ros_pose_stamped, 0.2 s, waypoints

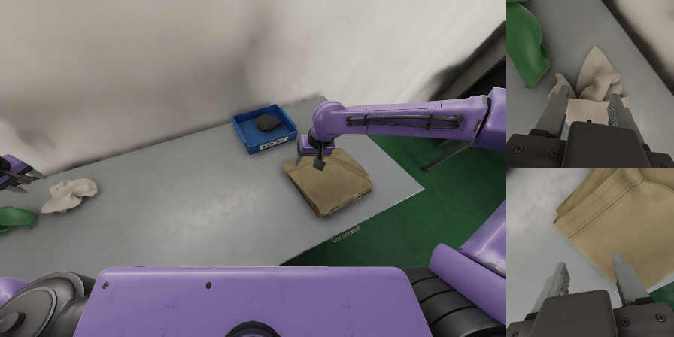R 463 -190 962, 9 0 -100, -1 -100 0, 60. L 398 782 926, 14 31 -94, 89 -45 -2, 53. Base. Head 0 57. Camera 120 0 1452, 54 0 -84, 0 -100 0
right_pose: {position: {x: 0.4632, y: -0.1902, z: 0.9622}, orientation: {x: 0.999, y: -0.003, z: 0.046, w: 0.001}}
right_gripper: {position: 0.0601}
left_pose: {position: {x: 0.3981, y: 0.7819, z: 0.9258}, orientation: {x: -0.840, y: -0.516, z: -0.141, w: 0.095}}
left_gripper: {position: 0.0534}
base: {forward: 0.0000, left: 0.0000, turn_left: 0.000}
head: {pan: 0.000, tilt: 1.000}

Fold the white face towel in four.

right_pose: {position: {x: 0.4632, y: -0.1902, z: 0.9622}, orientation: {x: 0.999, y: -0.003, z: 0.045, w: 0.001}}
left_pose: {position: {x: 0.4134, y: 0.8051, z: 0.9112}, orientation: {x: -0.791, y: -0.577, z: -0.163, w: 0.123}}
